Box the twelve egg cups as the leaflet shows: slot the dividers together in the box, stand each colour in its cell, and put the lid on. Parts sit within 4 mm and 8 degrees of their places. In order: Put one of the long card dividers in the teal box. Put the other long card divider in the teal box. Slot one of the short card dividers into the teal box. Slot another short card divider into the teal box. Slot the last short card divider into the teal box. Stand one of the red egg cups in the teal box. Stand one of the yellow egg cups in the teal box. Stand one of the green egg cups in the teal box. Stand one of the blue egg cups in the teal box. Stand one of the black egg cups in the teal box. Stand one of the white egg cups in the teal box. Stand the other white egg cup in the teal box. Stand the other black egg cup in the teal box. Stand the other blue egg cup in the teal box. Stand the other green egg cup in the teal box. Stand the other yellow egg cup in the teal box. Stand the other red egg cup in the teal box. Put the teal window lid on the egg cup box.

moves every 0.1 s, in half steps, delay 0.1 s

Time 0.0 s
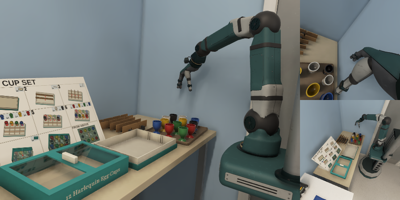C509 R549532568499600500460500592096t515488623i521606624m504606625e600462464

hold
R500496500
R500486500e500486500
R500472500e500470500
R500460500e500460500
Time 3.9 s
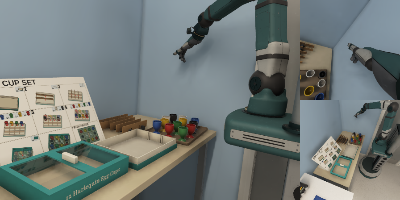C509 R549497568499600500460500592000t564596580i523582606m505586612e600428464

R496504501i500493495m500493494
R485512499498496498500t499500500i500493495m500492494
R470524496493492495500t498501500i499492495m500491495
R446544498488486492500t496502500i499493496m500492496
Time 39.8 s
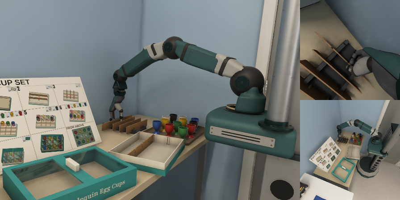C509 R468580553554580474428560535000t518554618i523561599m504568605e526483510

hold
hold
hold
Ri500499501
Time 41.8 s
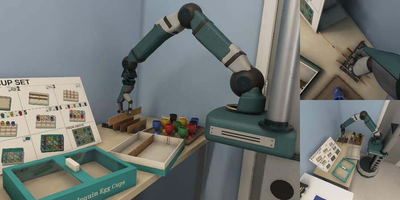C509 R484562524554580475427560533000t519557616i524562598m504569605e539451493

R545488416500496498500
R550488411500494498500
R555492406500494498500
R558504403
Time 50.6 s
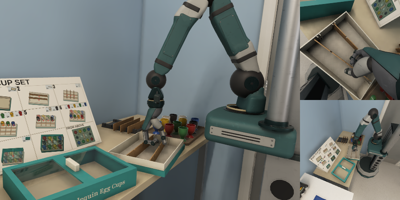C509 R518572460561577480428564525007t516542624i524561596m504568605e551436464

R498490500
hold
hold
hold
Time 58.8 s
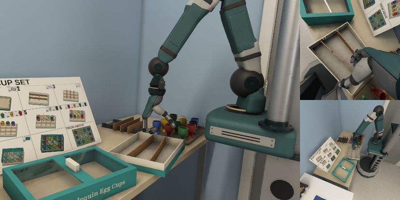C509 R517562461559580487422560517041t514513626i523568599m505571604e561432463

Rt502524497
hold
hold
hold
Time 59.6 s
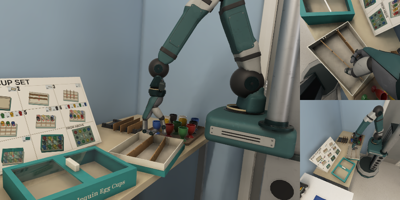C509 R517564461559580487422560517011t516543623i523568599m505571604e560432463

R505540495
R505538497
R504534499
R502530500
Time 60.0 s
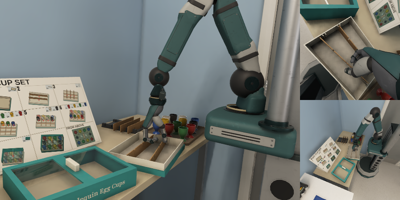C509 R518572460559580487422560517011t516543623i523568599m505571604e553435463

R500528500
R500526500
R502520500
R500512500
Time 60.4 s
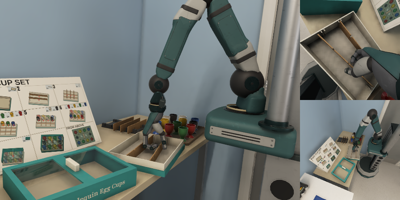C509 R519579460559580487422560517011t516543623i523568599m505571604e547439464

R500506500
hold
hold
Rt502513494i500496502m499496502
hold
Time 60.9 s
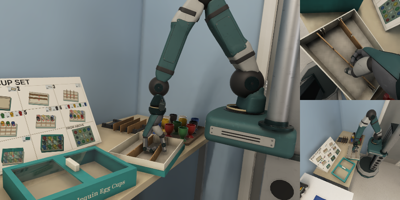C509 R519580460559580487422560517011t516543623i523568599m505571604e545439464

Rt502511494m500496502
Rt501506496i500496501m500496502
Rt502505496i500496501m500496501
Rt502508494i500496501m500496501
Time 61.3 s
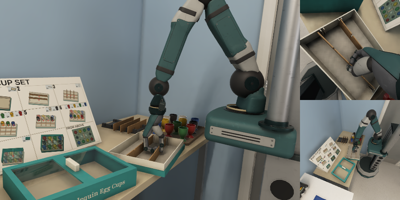C509 R519580460559580487422560517000t518554618i523563602m504566607e545439464

Rt503512492i499496501m501496501
Rt502513493i499496501m501496501
Rt501511495i499496501m501495501
Rt501511495i499496501
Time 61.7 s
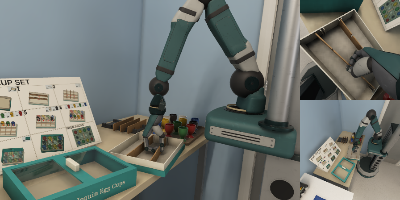C509 R519580460559580487422560517000t518552619i522561603m505564608e545439464

hold
hold
R500494502
R500488502
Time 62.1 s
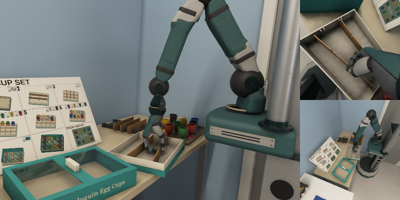C509 R519580460559580487422560517000t518550620i522560604m505563610e545439464

R500478500
R502470500
R500462500
R500460502
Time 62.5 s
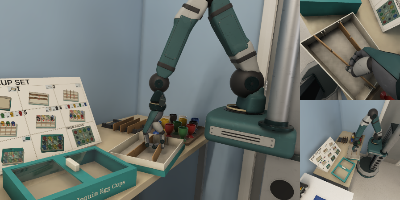C509 R519575460559580487422560517000t518550620i522560604m505563610e552436463

R500466502
R500474500500504500500
R496484501500510502500
R494490501499516506500
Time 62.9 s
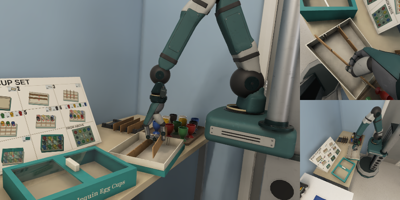C509 R519569460558580487422560518000t518550620i522560604m505563610e557433463

R494496501499516506500
R494498501499514506500
hold
hold
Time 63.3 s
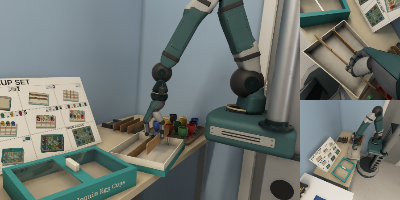C509 R517567460553582481422557526000t518550620i522560604m505563610e559433463

hold
R498506502500500502500
R498510502
R501512504501500504500
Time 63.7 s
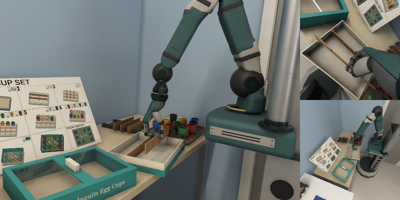C509 R517568460552583480421555527000t518550620i522560604m505563610e559433463

R501512504501500504500
R500514502
R498514500500500502500
R498510500
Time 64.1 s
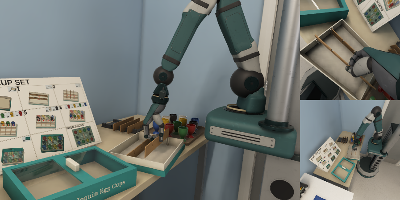C509 R517571461550584480420554527000t518550620i522560604m505563610e557434464

R500506500
R499502496
R499500494
R499502494
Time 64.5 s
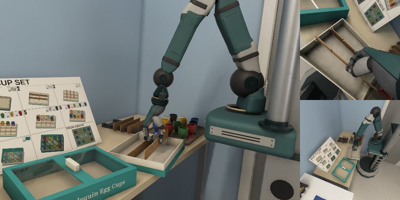C509 R516572460550584480420554527000t518550620i522560604m505563609e555434464

hold
R500506498
R500508500
R500510500
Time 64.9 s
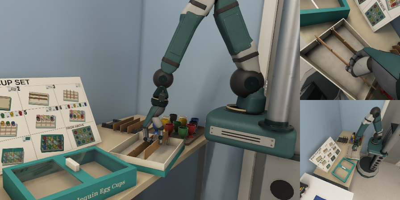C509 R516573460550584480420554527000t518550620i522560604m505563610e554435463

R500510502
hold
R500502502
hold
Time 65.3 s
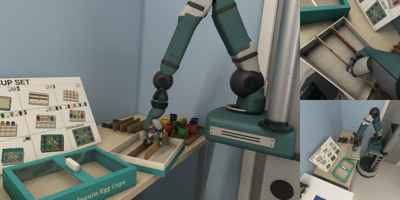C509 R516575460550584480420554527000t518550620i522560604m505563610e552435464

hold
R498508500
R498518500
R500520500
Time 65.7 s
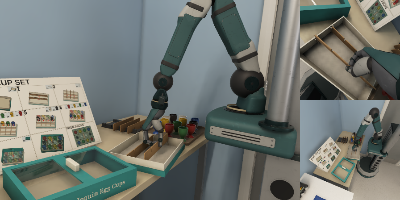C509 R516577460550584480420554527000t518550620i522560604m505563610e550437464

R500518500
R500516502
R500512502
R500506500
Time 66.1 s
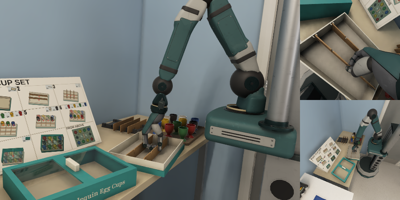C509 R516580460550584480420554527000t518550620i522560604m505563609e547438464

hold
hold
hold
R498500500500502500500
R494500501500506500500
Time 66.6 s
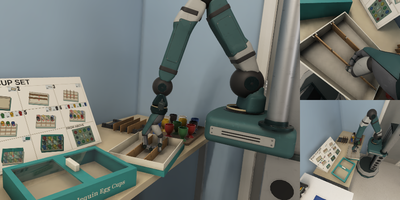C509 R516580460550584480420554528000t518550620i522560604m505563609e547439464

R490500502500510500500
R486500503498514500500
R482498504498516500500
R480498504498518500500
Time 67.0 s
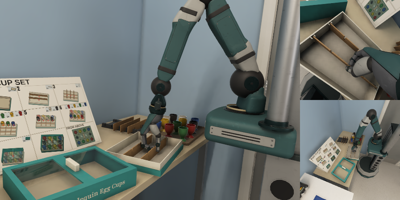C509 R513580460548584475423554534000t518550620i522559605m505563609e546439465

R482500504498520502500i500497500
R482500504498520502500
R482500504498518500500t501513493i500497500
R482500504498518500500t501514493i500497500
